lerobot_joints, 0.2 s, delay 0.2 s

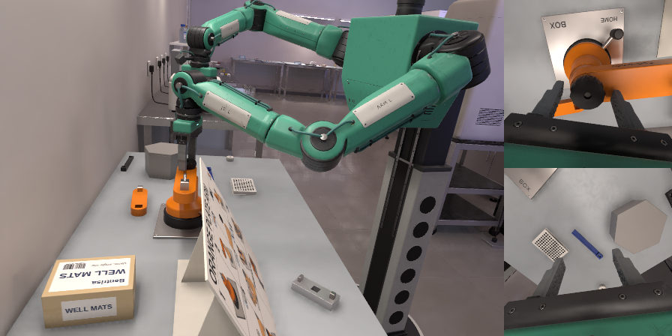R joints 109 42 -119 96 -77 73 -2, 623 -254 298, 0 0 -100, 77 -64 0, 70. L joints 55 2 -45 67 38 -108 16, 690 25 186, 0 1 -100, 43 90 1, 70. Torso joints 755. Base. Camera 818 959 515, -30 -89 -34, -95 29 9
{"right_j1.pos": 109.4, "right_j2.pos": 42.2, "right_j3.pos": -118.7, "right_j4.pos": 95.8, "right_j5.pos": -77.1, "right_j6.pos": 73.2, "right_j7.pos": -2.1, "right_grip.pos": 64, "left_j1.pos": 55.5, "left_j2.pos": 2.1, "left_j3.pos": -44.5, "left_j4.pos": 66.7, "left_j5.pos": 37.8, "left_j6.pos": -107.8, "left_j7.pos": 15.9, "left_grip.pos": 64, "t1.pos": 755.3, "forward.pos": 0.0, "left.pos": 0.0, "turn_left.pos": 0.0}

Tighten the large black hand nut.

{"right_j1.pos": 109.4, "right_j2.pos": 42.2, "right_j3.pos": -118.7, "right_j4.pos": 95.8, "right_j5.pos": -77.1, "right_j6.pos": 73.2, "right_j7.pos": -2.1, "right_grip.pos": 64, "left_j1.pos": 55.5, "left_j2.pos": 2.0, "left_j3.pos": -44.5, "left_j4.pos": 66.7, "left_j5.pos": 37.8, "left_j6.pos": -107.8, "left_j7.pos": 16.0, "left_grip.pos": 61, "t1.pos": 755.3, "forward.pos": 0.0, "left.pos": 0.0, "turn_left.pos": 0.0}
